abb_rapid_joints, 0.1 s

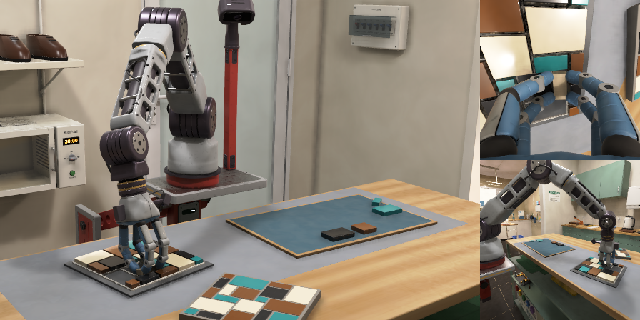R joints 46 45 87 21 40 -72, 793 -445 29, 28 5 -96, 94 16 28, 16, tips 18 -16 146, 18 16 146, -18 16 146, -18 -16 146. Torso joints 405. Camera 1945 -1087 570, -77 59 -23, 60 80 2
MoveAbsJ [46.2,45.3,87.3,21.4,40.0,-71.6], vmax, fine, tool0;
g_MoveTo 16.1;
Set_thumb [18.2,-16.3,145.7];
Set_index [18.4,15.8,145.9];
Set_middle [-18.4,16.4,145.6];
Set_ring [-18.4,-15.8,146.0];
Set_torso [405.0];

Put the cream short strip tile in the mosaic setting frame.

g_MoveTo 1.5;
Set_thumb [18.7,-14.3,145.2];
Set_index [18.4,12.3,144.9];
Set_middle [-18.4,12.8,144.6];
Set_ring [-18.4,-12.3,145.0];
